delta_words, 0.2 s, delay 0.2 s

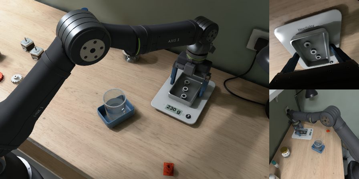R 175 722 617, -13 97 -21, 85 0 -53, 103. Camera 759, -2 77 64, 100 2 0

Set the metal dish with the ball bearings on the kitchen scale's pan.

R right 5 up 43 away 9 open 7
